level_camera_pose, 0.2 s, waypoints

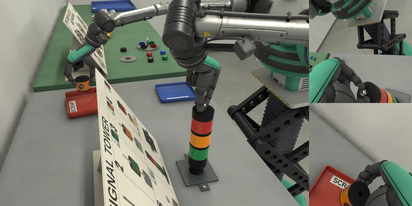R -265 409 823, 1 100 1, -97 1 -26, 43, tips 15 18 124, 24 76 125, 6 76 126, -10 43 56, -22 42 51. L 109 302 484, 0 100 -1, -54 -1 -84, 7, tips 15 -31 125, 15 -61 126, 6 -45 63, -10 -43 56, -22 -42 51. Base. Camera 518, 0 53 85, 100 1 0
R434602456501600501403501474043t500500500i500500500m500500500r500500500l500500500 L527575371500600499446499416007t500500500i500500500m500500500r500500500l500500500 B500500500

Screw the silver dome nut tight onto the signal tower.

R434602456501600501403501474028t501514498i499492499m500493498 L527575371500600500491500400014t501504500i500496499m500500505r500501504l501502503
